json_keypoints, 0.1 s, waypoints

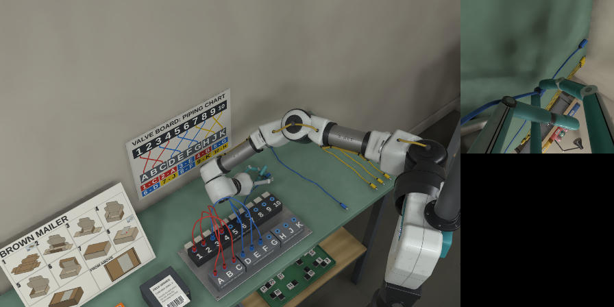R 518 -399 21, -34 -78 -52, -21 -47 85, 38, tips 0 54 154, 11 3 200, -11 3 200. Base. Camera 201 843 1565, 23 -63 -74, -94 -33 -2
{"arm": {"points": [559.2, -305.1, 83.0, 524.2, -385.3, -4.1, 511.8, -412.8, 45.5], "thumb": [0.0, 53.7, 153.8], "index": [11.1, 3.5, 200.4], "middle": [-10.5, 3.1, 200.2]}, "base": [0.0, 0.0, 0.000]}

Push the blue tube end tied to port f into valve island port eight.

{"arm": {"points": [559.3, -310.4, 122.4, 524.6, -388.3, 35.3, 514.5, -411.2, 70.5], "thumb": [0.0, 53.7, 154.0], "index": [2.5, 1.6, 197.7], "middle": [-2.0, 1.5, 197.6]}, "base": [0.1, -0.6, 0.000]}
